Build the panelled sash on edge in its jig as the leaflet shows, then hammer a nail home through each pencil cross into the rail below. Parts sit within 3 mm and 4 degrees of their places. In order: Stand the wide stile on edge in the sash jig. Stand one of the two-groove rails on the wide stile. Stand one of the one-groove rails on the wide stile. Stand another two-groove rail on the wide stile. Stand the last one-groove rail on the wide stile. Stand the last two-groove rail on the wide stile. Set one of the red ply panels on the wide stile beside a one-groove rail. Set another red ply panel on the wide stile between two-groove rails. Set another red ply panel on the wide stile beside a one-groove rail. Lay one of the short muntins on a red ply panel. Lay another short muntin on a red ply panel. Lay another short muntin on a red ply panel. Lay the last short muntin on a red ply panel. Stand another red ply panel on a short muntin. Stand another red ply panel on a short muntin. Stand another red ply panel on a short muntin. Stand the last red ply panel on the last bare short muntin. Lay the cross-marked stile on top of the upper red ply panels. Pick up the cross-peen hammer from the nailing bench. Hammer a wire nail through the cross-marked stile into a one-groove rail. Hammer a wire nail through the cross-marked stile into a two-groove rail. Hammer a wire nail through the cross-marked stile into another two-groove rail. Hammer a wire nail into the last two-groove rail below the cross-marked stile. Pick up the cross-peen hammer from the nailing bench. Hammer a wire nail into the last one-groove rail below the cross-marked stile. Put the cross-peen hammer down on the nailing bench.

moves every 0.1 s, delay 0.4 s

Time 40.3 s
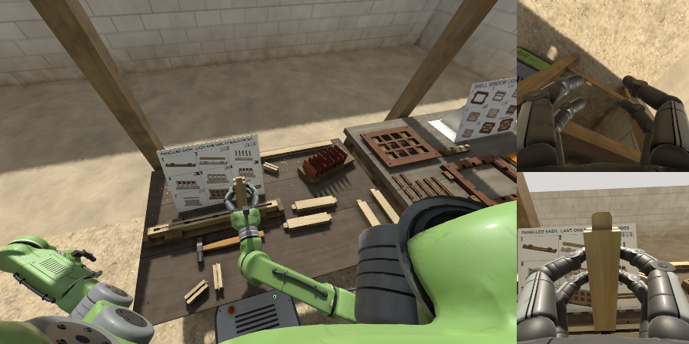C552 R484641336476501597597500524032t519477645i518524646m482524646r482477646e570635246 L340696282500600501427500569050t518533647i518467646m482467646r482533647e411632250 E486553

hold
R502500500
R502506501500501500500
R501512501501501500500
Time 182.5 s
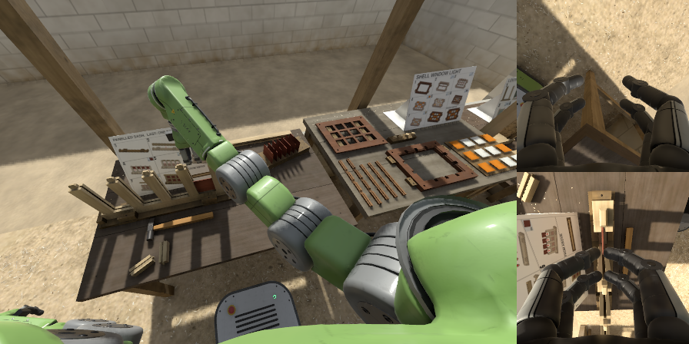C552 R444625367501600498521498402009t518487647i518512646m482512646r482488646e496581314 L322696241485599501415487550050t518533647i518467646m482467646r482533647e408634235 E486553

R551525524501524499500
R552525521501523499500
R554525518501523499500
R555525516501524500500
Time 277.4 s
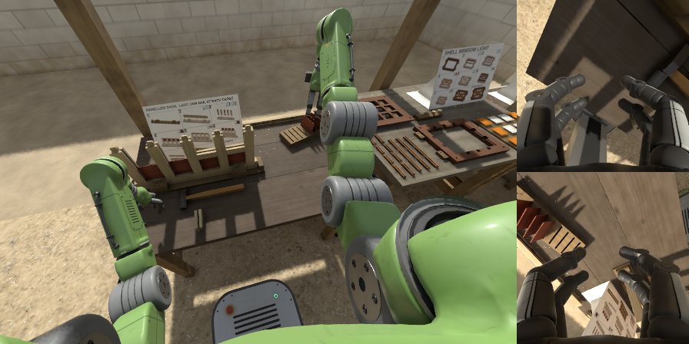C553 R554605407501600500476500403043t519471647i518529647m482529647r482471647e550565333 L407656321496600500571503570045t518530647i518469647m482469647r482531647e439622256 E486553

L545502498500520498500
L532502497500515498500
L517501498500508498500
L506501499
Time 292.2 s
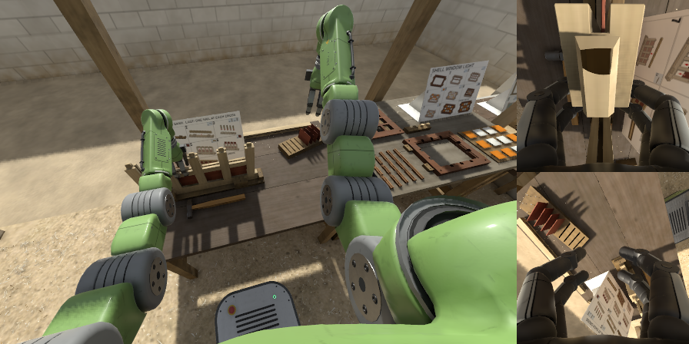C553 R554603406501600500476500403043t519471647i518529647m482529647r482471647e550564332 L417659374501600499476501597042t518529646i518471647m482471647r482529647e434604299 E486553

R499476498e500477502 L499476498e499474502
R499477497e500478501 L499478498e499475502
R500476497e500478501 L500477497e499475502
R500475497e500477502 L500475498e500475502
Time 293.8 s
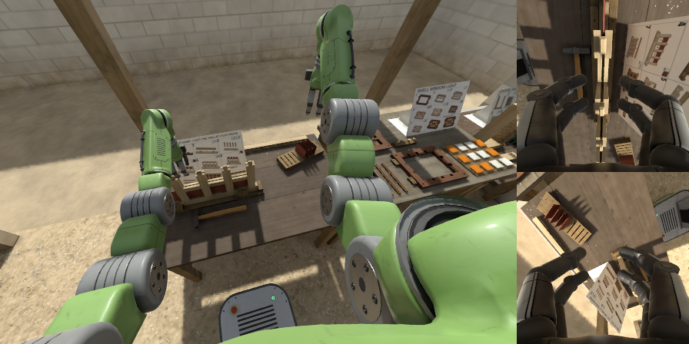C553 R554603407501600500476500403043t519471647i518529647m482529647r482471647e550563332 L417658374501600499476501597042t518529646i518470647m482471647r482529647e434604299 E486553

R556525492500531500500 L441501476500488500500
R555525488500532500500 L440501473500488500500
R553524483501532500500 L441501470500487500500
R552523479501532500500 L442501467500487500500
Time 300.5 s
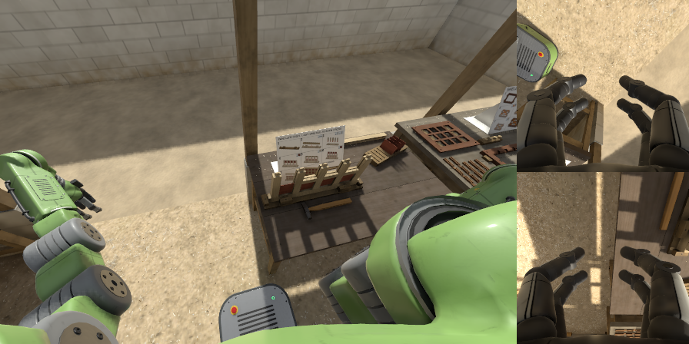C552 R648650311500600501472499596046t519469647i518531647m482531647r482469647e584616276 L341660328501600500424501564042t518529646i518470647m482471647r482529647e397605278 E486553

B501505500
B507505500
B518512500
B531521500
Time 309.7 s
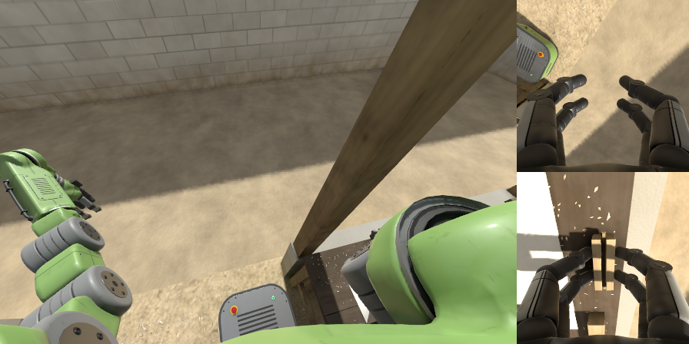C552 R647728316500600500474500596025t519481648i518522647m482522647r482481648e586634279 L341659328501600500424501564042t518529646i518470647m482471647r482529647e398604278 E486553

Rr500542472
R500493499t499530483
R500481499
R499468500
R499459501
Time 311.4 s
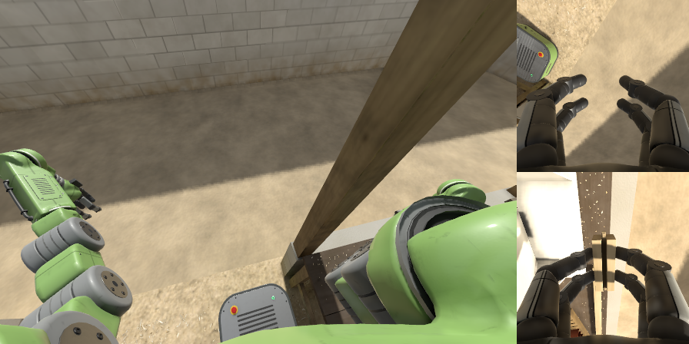C553 R646671318501600501474500596021t518484646i518521646m482521646r482484646e582627278 L341659328501600500424501564042t518529646i518470647m482471647r482529647e398604278 E486553

R503478488e498469495 Le500500501
R502490493
hold
hold
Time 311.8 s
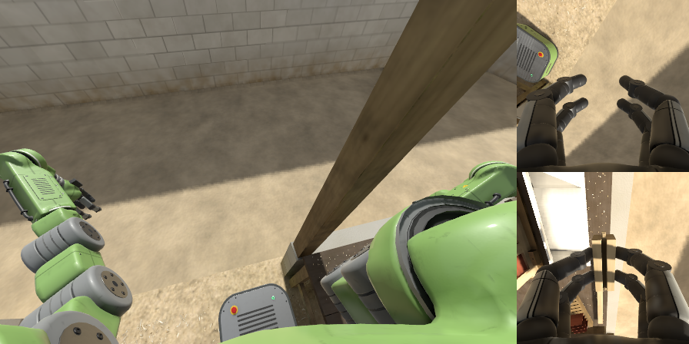C553 R647650314501600501474500596021t518484646i518521646m482521646r482484646e585614277 L341659328501600500424501564042t518529646i518470647m482471647r482529647e398604277 E486553

hold
hold
hold
B496500500
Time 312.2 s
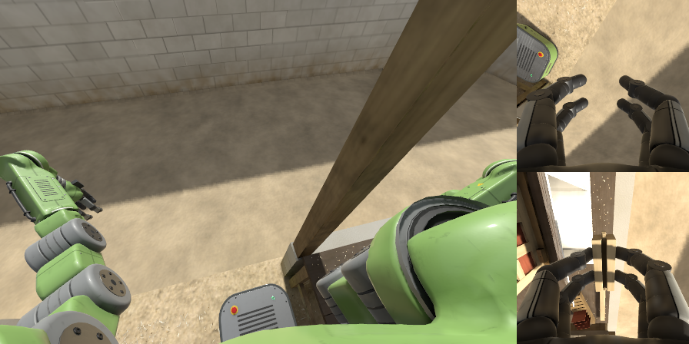C552 R647648312500600500474500596021t518484646i518521646m482521646r482484646e584611277 L341660328501600500424501564042t518529646i518470647m482471647r482529647e398605278 E486553

B489500500
B481500500
B473501500
B464501500
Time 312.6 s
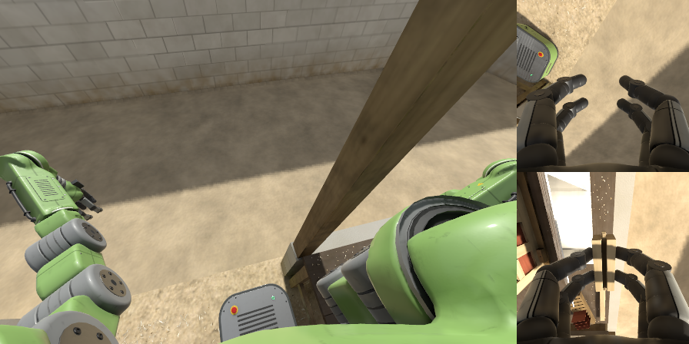C553 R647648312500600500474500596021t518484646i518521646m482521646r482484646e584611276 L341660328501600499424501564042t518529646i518470647m482471647r482529647e398605277 E486553

B457501500
B450501500
R500499498 B445502500
B439502499
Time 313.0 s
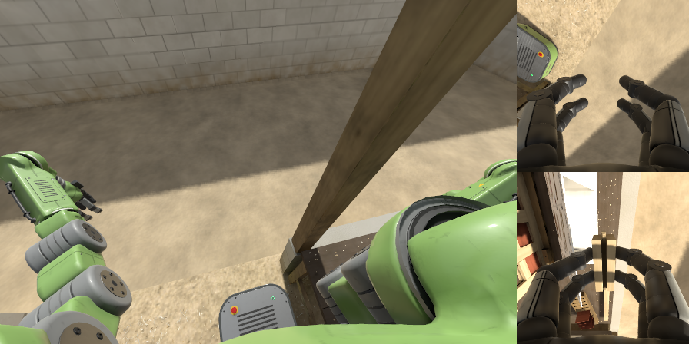C553 R648648311500600500474500596021t518484646i518521646m482521646r482484646e584611274 L341660327501600499424501564042t518529646i518470647m482471647r482529647e398606275 E486553

Rt501530483i499455471m499455472r499541473 B435501499
B431501500
B429501500
B426502500
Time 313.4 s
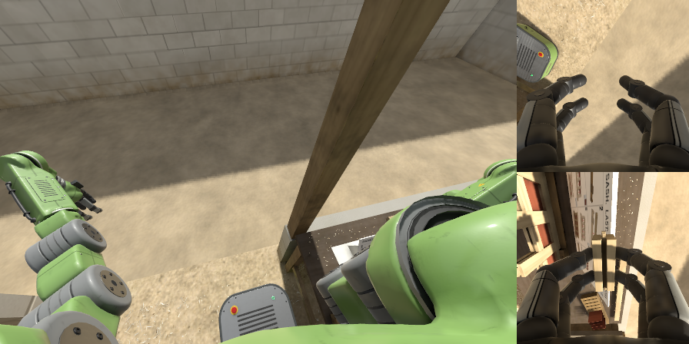C553 R647648312500600500474500596021t518484646i518521646m482521646r482484646e584611276 L341660328501600500424501564042t518529646i518470647m482471647r482529647e398606277 E486553

B424502500
B424502500
B425502499
B427502499
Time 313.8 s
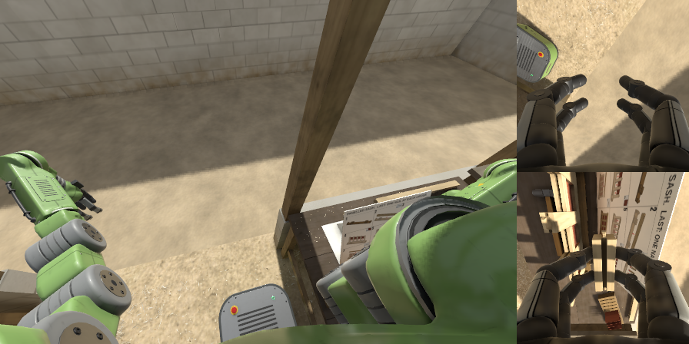C553 R647648312500600500474500596021t519484646i518521646m482520646r482483646e584611276 L341660328501600499424501564042t518529646i518470647m482471647r482529647e398606277 E486553

B429501500
B433501500
B437501500
B442502500
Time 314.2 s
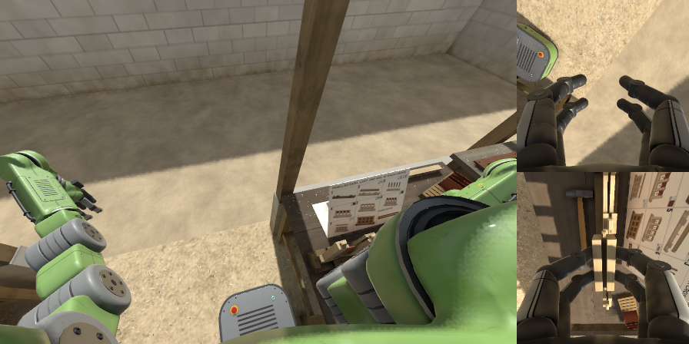C552 R647648312500600500474500596021t519484646i518521646m482520646r482483646e584611277 L341660328501600500424501564042t518529646i518470647m482471647r482529647e397605278 E486553

B448501500
B455501500
B461501500
B468501500
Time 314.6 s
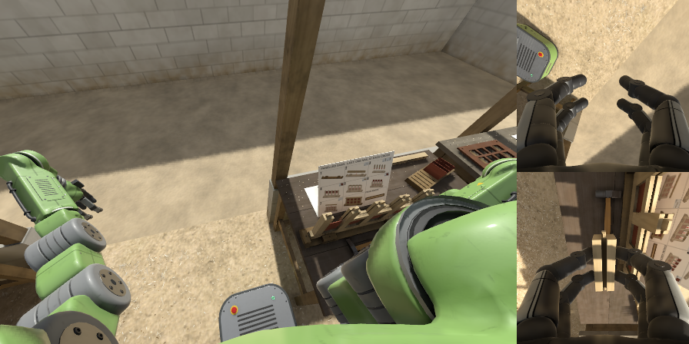C552 R647648313500600500474500596021t519484646i518521646m482520646r482483646e583611277 L340660329501600500424501565042t518529646i518470647m482471647r482529647e397605279 E486553

B476501499
B484500500
hold
hold
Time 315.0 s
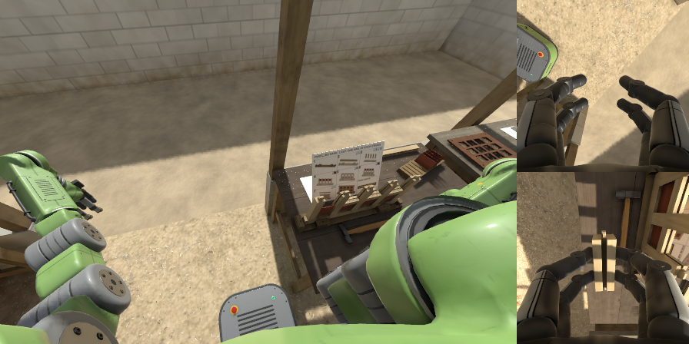C552 R647648313500600500474500596021t519484646i518521646m482520646r482483646e583611279 L340660329501600500424501564042t518529646i518470647m482471647r482529647e397605281 E486553

hold
hold
hold
hold
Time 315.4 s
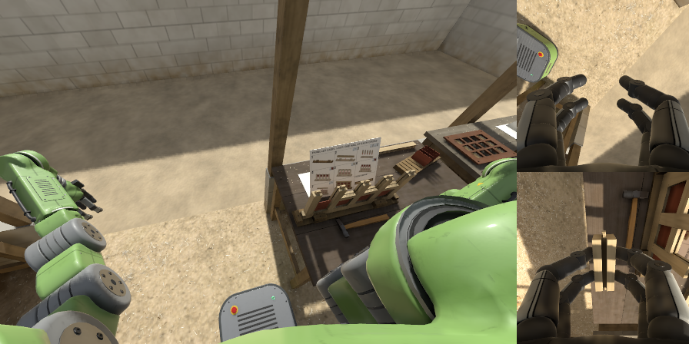C552 R647648313500600500474500596021t519484646i518521646m482520646r482483646e584611278 L340660329501600500424501564042t518529646i518470647m482471647r482529647e397605279 E486553

hold
hold
hold
hold
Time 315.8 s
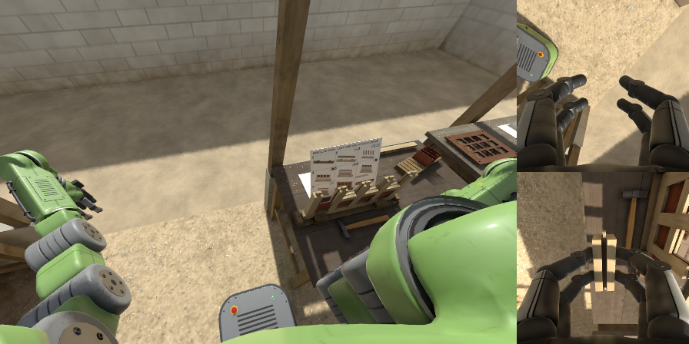C553 R647648312500600500474500596021t519484646i518521646m482520646r482483646e584611276 L341660328501600499424501564042t518529646i518470647m482471647r482529647e398605277 E486553

hold
R491501510
R481503521e489497506 Le500501500
R470505531e483494508 Le500502501
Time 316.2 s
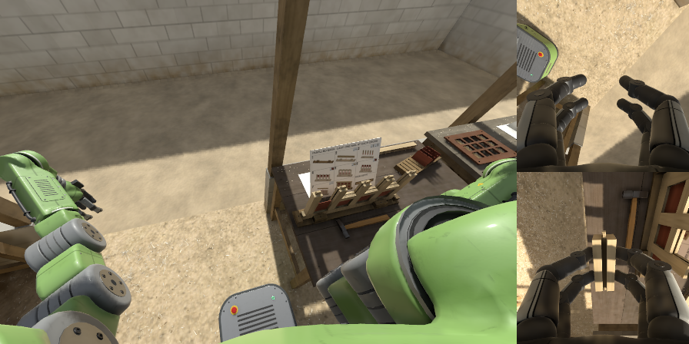C552 R647648312500600500474500596021t519484646i518521646m482520646r482483646e584611277 L341660328501600500424501564042t518529646i518470647m482471647r482529647e397605278 E486553

R463505537500501500500e482497510
R458506540e482504512
R456505540e482505511
R453506537t500529484i499455470m499455471r499541474e480504509
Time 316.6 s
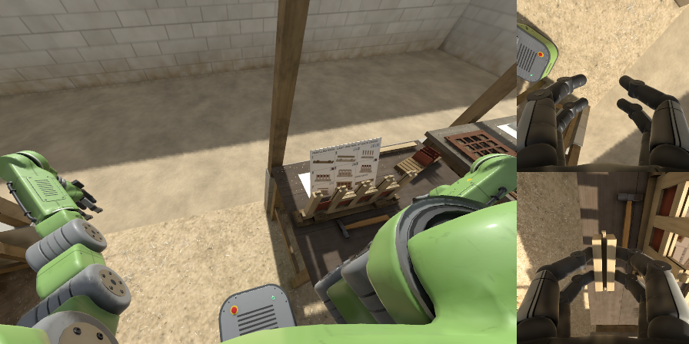C552 R640650320500600500474500596021t519484646i518521646m482520646r482483646e580610279 L341661328501600500424501564042t518529646i518470647m482471647r482529647e397606278 E486553

R452505534501501501500e480504509
R450506531e481505507
R449505528
R447505525500501500500
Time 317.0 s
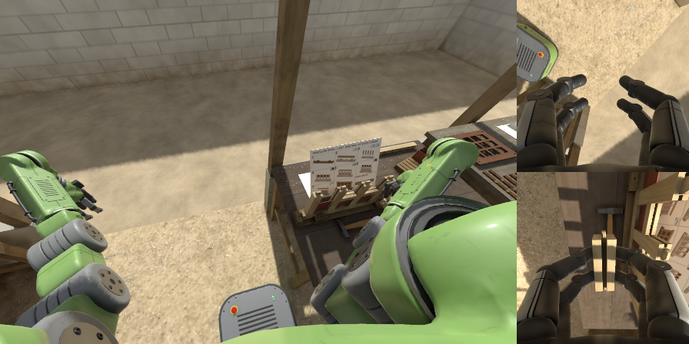C553 R622652336501600499475501597021t519484646i518520646m482520646r482483646e572611282 L341661328501600499424501565042t518529646i518470647m482471647r482529647e398606277 E486553

R446505523
R447506519501501501500
R451506515
R464510510e488505501
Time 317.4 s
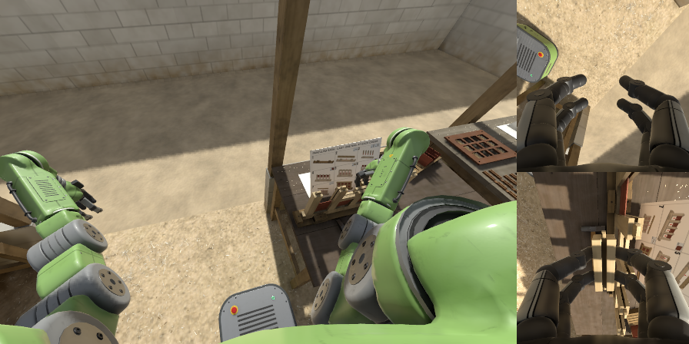C553 R601654349501600499476501597021t519483646i518520646m482520646r482483646e564614285 L341660328501600500424501564042t518529646i518470647m482471647r482529647e398606277 E486553

R479513505e492504500
R492510501e497504500
R499504499e499503501
Re500500502
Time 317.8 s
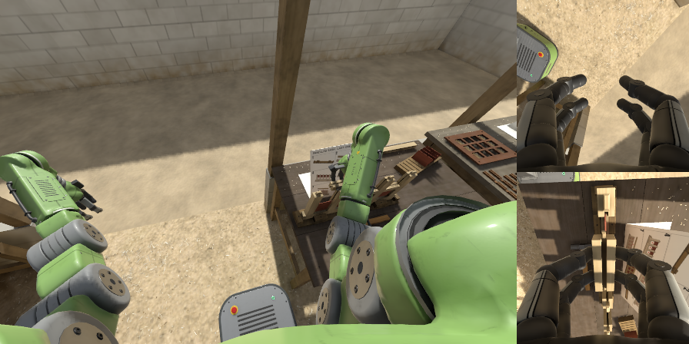C553 R582658355501600500477500597021t519483646i518520646m482520646r482483646e557617286 L341661328501600499424501564042t518529646i518470647m482471647r482529647e398606277 E486553

hold
hold
hold
R501505496501500497500
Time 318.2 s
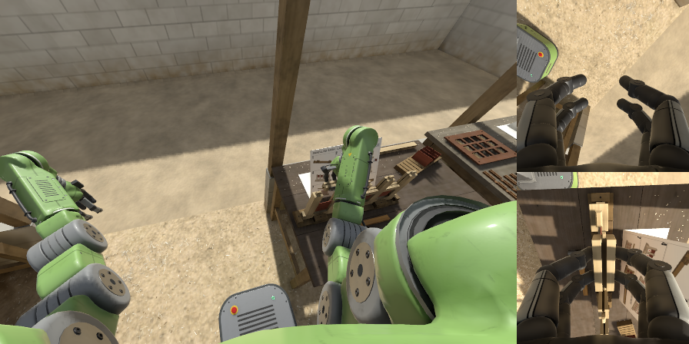C553 R579660356500600500477500597021t519483646i518520646m482520646r482483646e556618285 L341660328501600500424501564042t518529646i518470647m482471647r482529647e398606277 E486553

R502511494502500494500
R501513494502500493500
R501511497502500495500
R501509499501500497500
R500507499
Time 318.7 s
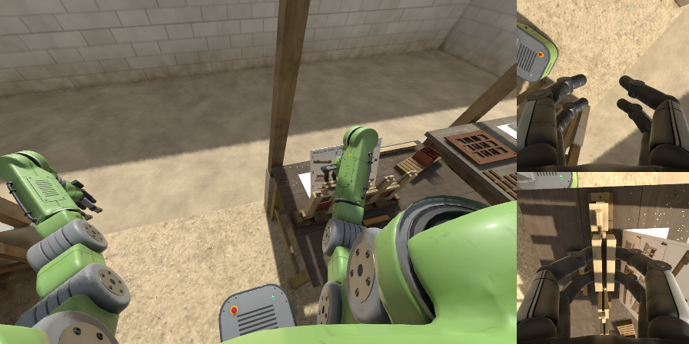C553 R579662355503600501477500597021t519483646i518520646m482520646r482483646e555620283 L341660328501600500424501564042t518529646i518470647m482471647r482529647e398606277 E486553

R499505499
hold
R500501499
R500502498
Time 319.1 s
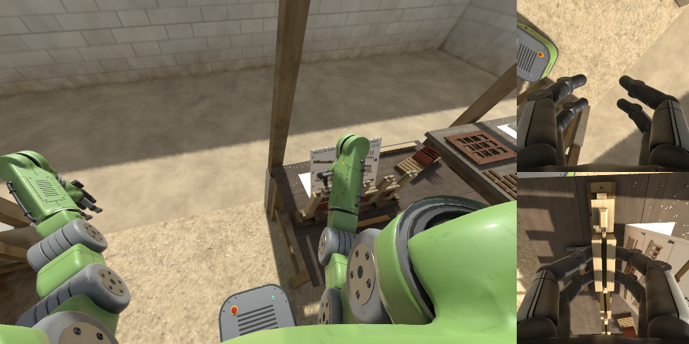C552 R580666355509600503477499597021t519483646i518520646m482520646r482483646e554623281 L341660328501600500424501564042t518529646i518470647m482471647r482529647e398606278 E486553

R500503498
R501504499500500501500
R502505500499500503500
R503507500499500505500
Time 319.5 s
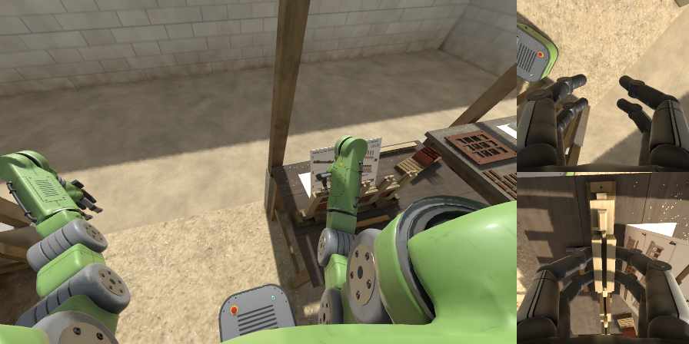C553 R579667355509600503477499597021t519483646i518520646m482520646r482483646e554624281 L341660328501600500424501564042t518529646i518470647m482471647r482529647e398606277 E486553

R503508500499500506500
R503508499499500505500
hold
R501501499500500501500
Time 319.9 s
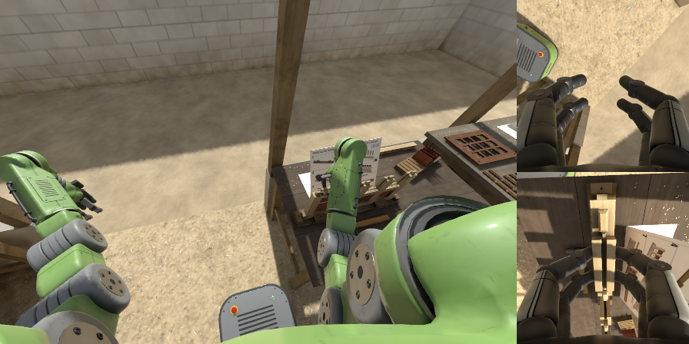C553 R579669355506600502477500597021t519483646i518520646m482520646r482483646e555624282 L341660328501600500424501564042t518529646i518470647m482471647r482529647e398606278 E486553

hold
hold
R501513499
R501526499
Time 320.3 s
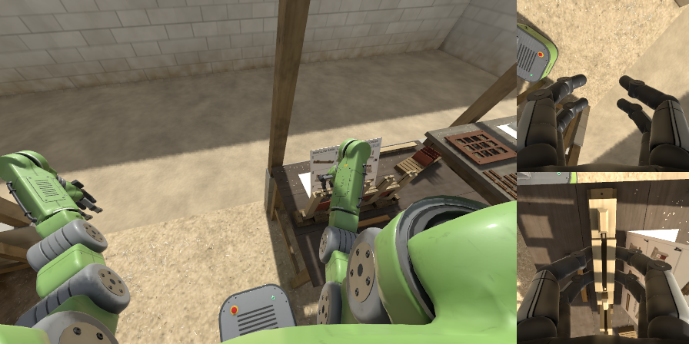C553 R580672355501600501477500597021t519483646i518520646m482520646r482483646e555625282 L341660328501600500424501564042t518529646i518470647m482471647r482529647e398606277 E486553

R501536499
R501536499
R501531499
R501523499
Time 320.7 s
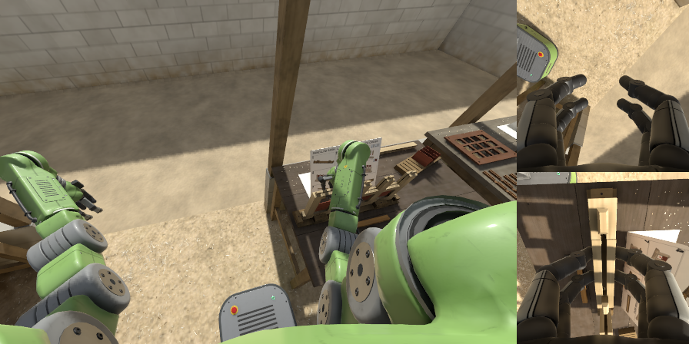C553 R580678355501600500477500597021t519483646i518520646m482520646r482483646e556627282 L341660328501600500424501564042t518529646i518470647m482471647r482529647e398606278 E486553

R501517499
R500514498
R500508499
hold
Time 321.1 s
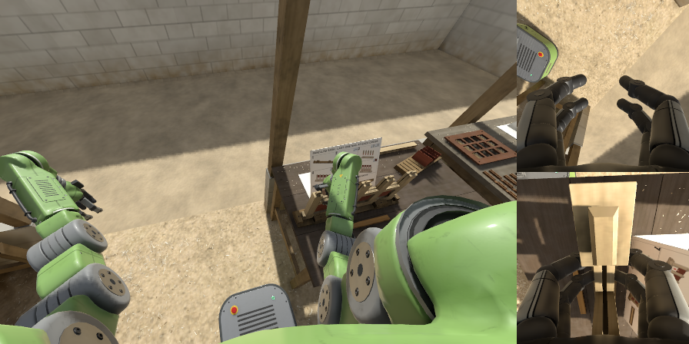C553 R580690355500600500477500597021t519483646i518520646m482520646r482483646e555632281 L341660328501600500424501564042t518529646i518470647m482471647r482529647e398606277 E486553

R501500499
hold
hold
hold
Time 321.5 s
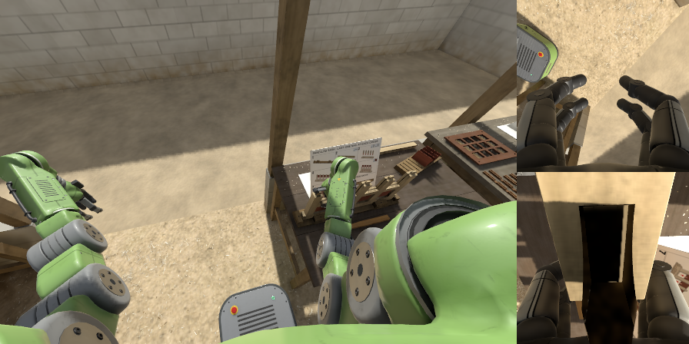C553 R580694355501600500477500597021t519483646i518520646m482520646r482483646e555633281 L341660328501600500424501564042t518529646i518470647m482471647r482529647e398606277 E486553

hold
R501500500
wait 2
R501500499
hold
Rt500516494i500474489m500475489r500523490
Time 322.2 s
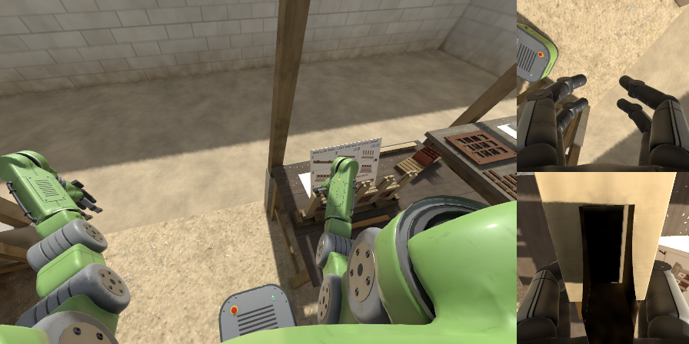C553 R580694355501600501477500597021t519483646i518520646m482520646r482483646e555633281 L341660328501600500424501564042t518529646i518470647m482471647r482529647e398606277 E486553

Rt500499500i500499500m500499500r500501500
Ri500501500m500501500r500499500
Rt500499500i500501500m500501500
R501501499t500499500i500501500m500501500r500499500
Rt500498500i500502500m500502500r500498500
Rt500491500i500508500m500508500r500490500
Ri500508500m500508500
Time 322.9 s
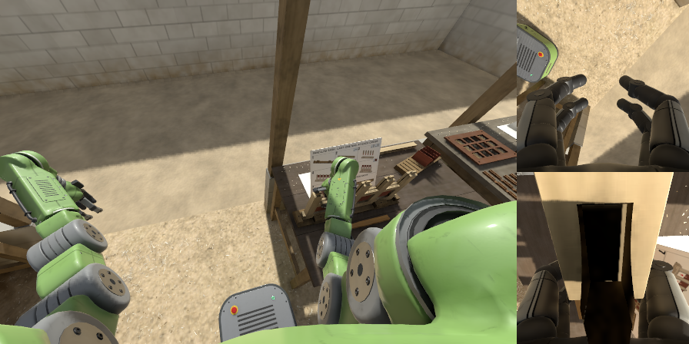C553 R580694355501600501477500597026t519481646i518522646m482522646r482481647e555633281 L341660328501600500424501564042t518529646i518470647m482471647r482529647e398606278 E486553

Ri500505500m500505500r500493500
Rt499498500i500501500m500501500
Ri500499500m500499500
hold
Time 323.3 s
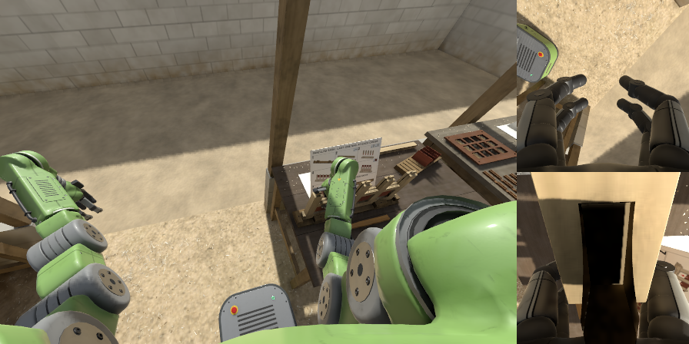C553 R580695355501600501477500597036t519475647i518527646m482527646r482475647e555633281 L341660328501600500424501564042t518529646i518470647m482471647r482529647e398606277 E486553

hold
R501484499t500505500i500495500m500495500r500506500 L491499490501505501500
R500467499t500511500i500489500m500490500r500512500 L479499480502511502500
R500452499t500512500i500488500m500488500r500512500e501482504 L468499470502517504500e493500492
R500447498t500505500i500489500m500489500r500507500 L462499464502520505500
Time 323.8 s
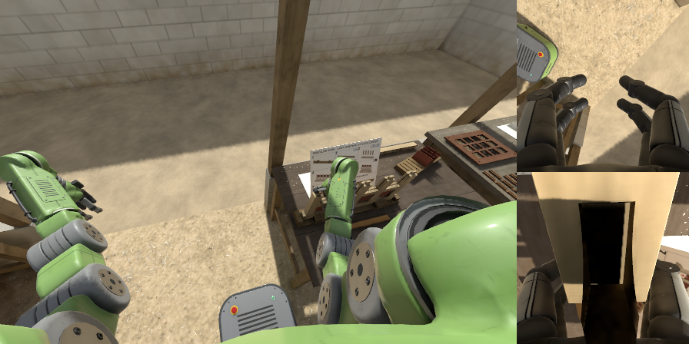C553 R580694355501600501477500597042t518472647i518529647m482529646r482471647e555633281 L341660328501600500424501564042t518529646i518470647m482471647r482529647e398606277 E486553

R500443499t500505500i500495500m500495500r500506500 L459498459502521506500
R499446501499497501500t500501500i500499500m500499500r500502500 L460499457501522506500
R494462510499487501500t500508498i500491497m500492497r500510497 L464498458500521506500
R488482520499477500500t500501500i500498500m500498500r500502500 L468497462500519506500
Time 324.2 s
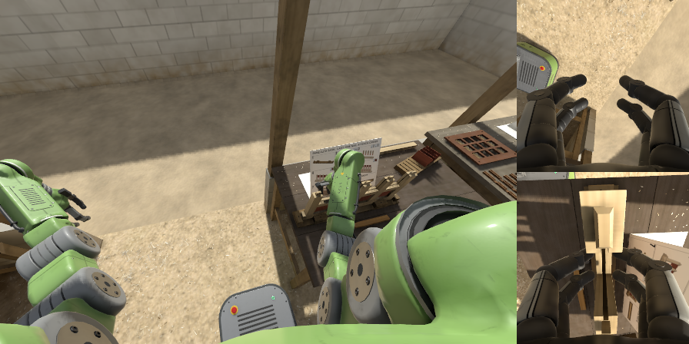C553 R580681355501600501477499597021t518483647i518519647m482519647r482481647e555630281 L331661320498600501436497577042t518529646i518470647m482471647r482529647e395607273 E486553

R484497526498471500500t500505498i500493497m500493497r500508497 L476498469500515506500
R482504527498469500500t500498501i500502501m500502501r500497501 L483499477500511505500
R480507527499469500500 L492499487
R478506526500469500500m500503502e494492519 L498498495500502501500e499501499
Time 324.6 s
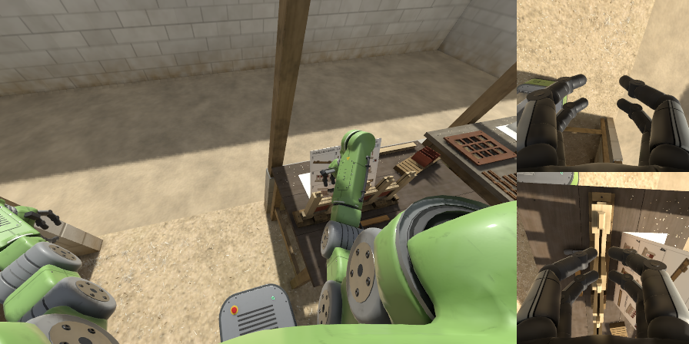C552 R577663359500600501461499592008t518488646i518512645m482512645r482489646e556620287 L313661302490599505465492593042t518529646i518470647m482471647r482529647e388607264 E486553

R477505525501468500500i500502501e493491519 L501498498
R476504524501468500500
R474503524501469501500
R473502524501469501500
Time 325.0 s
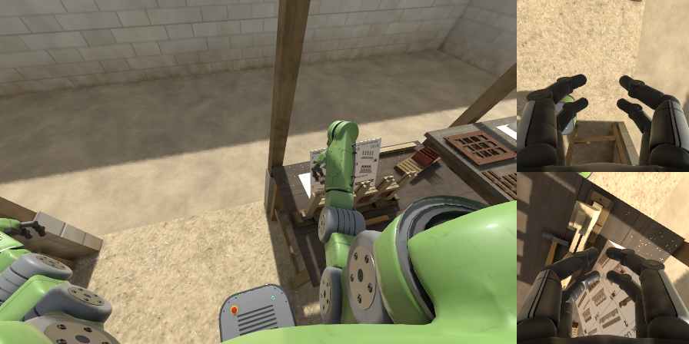C553 R569665370501600498425502567011t518486646i518513646m482513646r482487646e554616296 L308661295487599506476491597042t518529646i518470647m482471647r482529647e387607260 E486553

R471502523501469501500
R470501522501469500500
R468500521501468500500
R468499520501468501500
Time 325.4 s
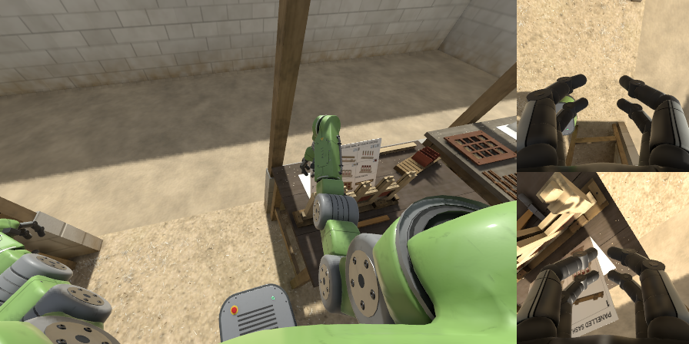C553 R558667380501600499404501527012t518486647i518514647m482514647r482486646e551612305 L308661295487599506476491597042t518529646i518470647m482471647r482529647e387607260 E486553

R467499518501470501500
R469498515501472501500
R474498511501477501500
R481498508501483501500
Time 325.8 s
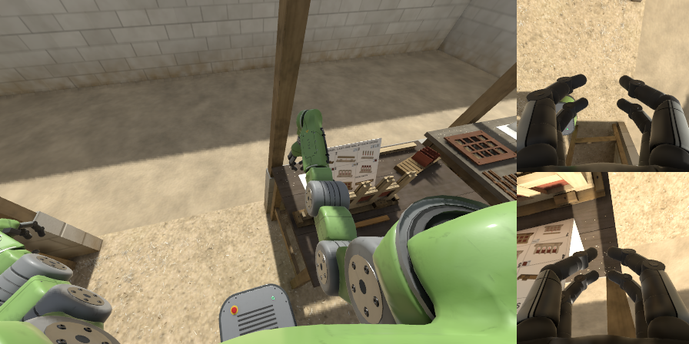C553 R546667388501600499401501488012t518486647i518514647m482514647r482486646e547609310 L308661295487599506476491597042t518529646i518470647m482471647r482529647e387607259 E486553

R491499504501491501500
hold
hold
hold
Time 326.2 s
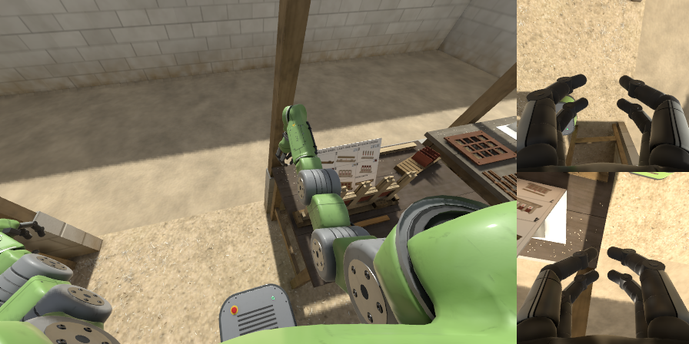C553 R533667395501600500413500451012t518486647i518514647m482514647r482486646e541604318 L308661295487599506476491597042t518529646i518470647m482471647r482529647e387607259 E486553

hold
R501499499
hold
L503498500
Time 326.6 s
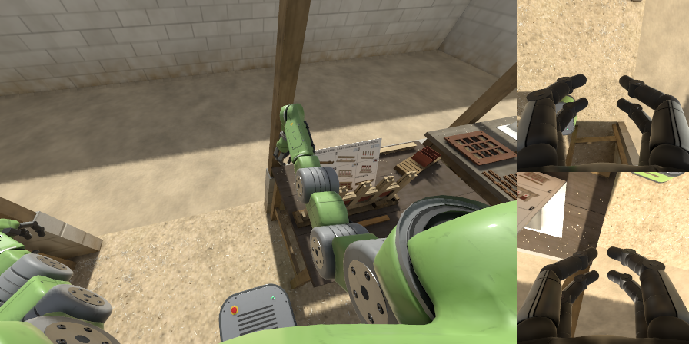C553 R532667395500600500414500448012t518486647i518514647m482514647r482486646e540604318 L308661295487599506476491597042t518529646i518470647m482471647r482529647e387608259 E486553

L503498500
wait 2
B497498500
B490490499
B479480499
